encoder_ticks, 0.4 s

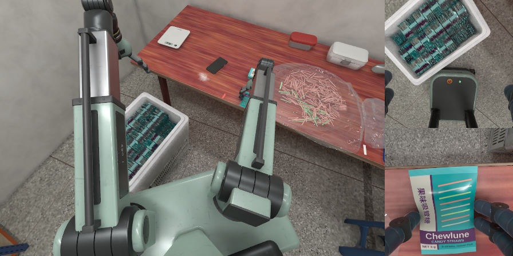R joints 36 80 162 1 -80 -83, 515 -506 767, 1 1 -100, 69 72 1, 63, tips 0 -43 146, 12 37 147, -12 37 147. L joints -10 111 147 0 -111 100, 572 75 1069, 0 0 -100, 0 -100 0, 126, tips 0 75 145, 12 -74 147, -12 -74 147. Torso joints 605. Camera 22 -19 1557, 45 -14 -88, -29 -96 0
2459,2956,162,2056,1143,1109,63,0,-43,146,12,37,147,-12,37,147,1931,3306,147,2048,790,3189,126,0,75,145,12,-74,147,-12,-74,147,605

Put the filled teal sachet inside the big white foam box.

2460,2955,162,2058,1144,1108,32,0,-29,146,12,17,147,-12,18,147,1931,3306,147,2047,790,3189,126,0,75,145,12,-74,147,-12,-74,147,605
